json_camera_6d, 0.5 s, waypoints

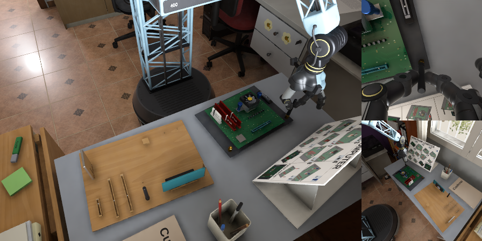R 436 -63 946, 1 61 80, 97 -19 13, 6, tips 0 -16 176, 30 95 176, 0 13 177, -30 95 176. Camera 1552, -1 -61 -79
{"arm": {"position": [0.436, -0.063, 0.946], "rotation": [-0.234, -0.772, 0.590, 0.972, -0.193, 0.134], "gripper": 0.006, "thumb": [0.000, -0.016, 0.176], "index": [0.030, 0.095, 0.176], "middle": [0.000, 0.013, 0.177], "ring": [-0.030, 0.095, 0.176]}}

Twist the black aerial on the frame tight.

{"arm": {"position": [0.437, -0.063, 0.946], "rotation": [0.693, -0.578, 0.431, 0.721, 0.546, -0.426], "gripper": 0.000, "thumb": [0.000, -0.002, 0.170], "index": [0.030, 0.095, 0.176], "middle": [0.000, -0.005, 0.169], "ring": [-0.030, 0.095, 0.176]}}
